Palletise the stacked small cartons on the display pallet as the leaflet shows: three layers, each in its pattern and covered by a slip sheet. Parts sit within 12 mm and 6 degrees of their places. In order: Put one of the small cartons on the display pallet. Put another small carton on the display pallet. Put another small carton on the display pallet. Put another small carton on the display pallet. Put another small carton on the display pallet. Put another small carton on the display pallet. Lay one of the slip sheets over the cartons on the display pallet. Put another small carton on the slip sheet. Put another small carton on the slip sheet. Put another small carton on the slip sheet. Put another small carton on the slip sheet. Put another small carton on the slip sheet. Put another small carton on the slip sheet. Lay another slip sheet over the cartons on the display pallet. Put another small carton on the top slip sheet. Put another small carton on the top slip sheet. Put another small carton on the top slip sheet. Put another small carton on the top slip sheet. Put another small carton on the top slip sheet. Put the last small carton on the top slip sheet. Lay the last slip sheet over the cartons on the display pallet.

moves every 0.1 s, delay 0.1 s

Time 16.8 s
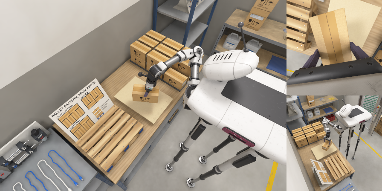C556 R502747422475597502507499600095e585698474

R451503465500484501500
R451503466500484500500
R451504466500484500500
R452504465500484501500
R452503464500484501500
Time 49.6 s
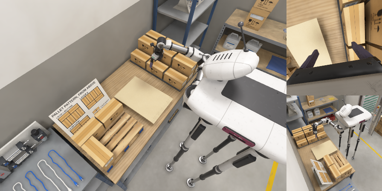C556 R528744499487599510564501577107e619715471

R529499551499500497500
R527500552498500497500
R527500551498500497500
R527500551499500497500
R527500551500501498500
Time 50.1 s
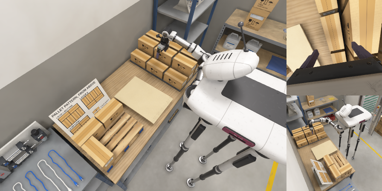C556 R543744526491599506564501577107e618713471

R525499548500501498500
R523499543
R517499534
R512499525
R506500513
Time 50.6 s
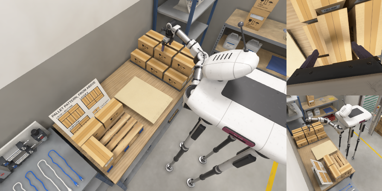C556 R555744548493600505564500577107e609711474

hold
R499500501
hold
hold
R499510500
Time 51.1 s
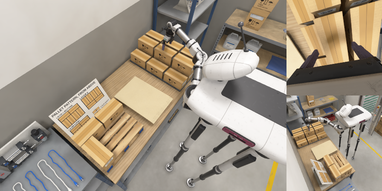C556 R556744550493600506564500577107e608711474

R498520500
R499526500499500500500
R499524501
R500520500
R500515500
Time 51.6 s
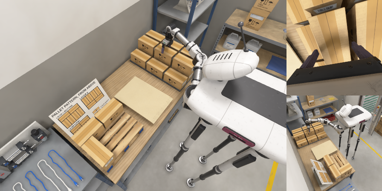C556 R555754550493600505564500577107e610716475

R500508500
hold
hold
R500500500500500500484
hold
R500500500
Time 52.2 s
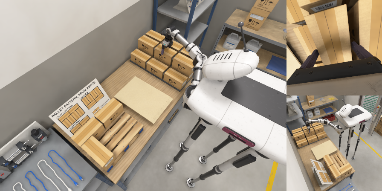C556 R555757550493600506564500577105e611718475

hold
hold
hold
R499490498500500500495
R496481494
R486478483
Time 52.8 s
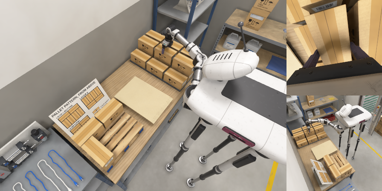C556 R555754549493600505564500577095e611717475

R477481471
R470482462
R468483457
R467484454e501487497
R467485453500499500500e501481495
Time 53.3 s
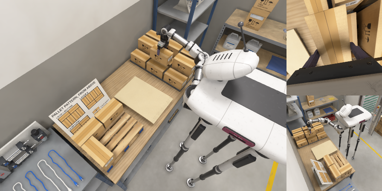C556 R542745532493600506564500577095e612712473

R467486452e498482496
R468487451e494486498
R469487450
R469487450
R471487450
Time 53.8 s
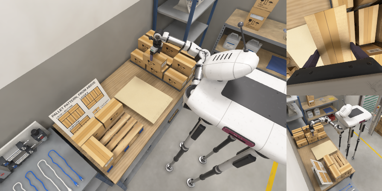C556 R525739507494600506564499577095e611704472

R471488449499499501500
R473489448
R475489447
R476490446e480493502
R477490445e477494502
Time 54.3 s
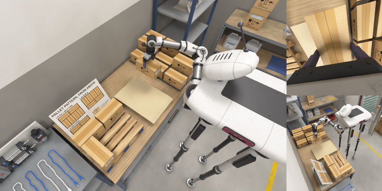C556 R510732477493600506563500578095e601697472

R479491446
R481491445500499500500
R482492444
R483493443e474487497
R484494443e469491498
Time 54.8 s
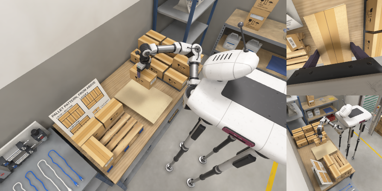C556 R501729451494600506562499578095e591691471

R485494443e462498499
R486495442e459501498
R486496442499499501500e458498494
R487498442e454500492
R487499442e453498488
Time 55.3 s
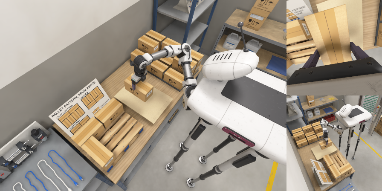C556 R493727419493600506562500578095e567689469

R487501443e450499484
R487501443500499500500e449499480
R486503442e450499476
R485505443e448504473
R483508444e450504469
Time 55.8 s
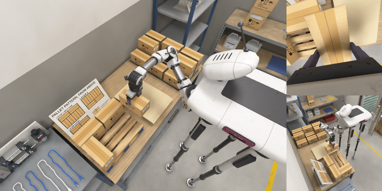C556 R486728392493600506561500579095e545688461

R481511445e456500465
R479514447e456506463
R476516450e454515462
R472520453e459515461
R469523455e466511460
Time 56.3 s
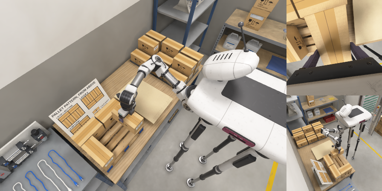C556 R475735364494600506561499579095e520692443

R466524459e470512460
R464523462
R463523467
R465521472
R472516479
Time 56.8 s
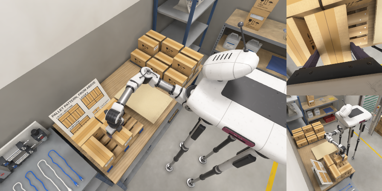C556 R457747344494600505561499579095e504698421

R479511486500500501500
R488506494
hold
hold
hold
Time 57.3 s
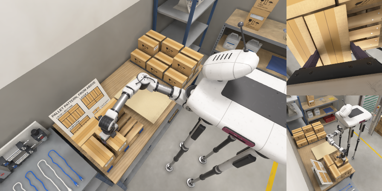C556 R450751339493600505561500579095e500702413

R496506501
R493513502
R493518503
R495516503
R498512502
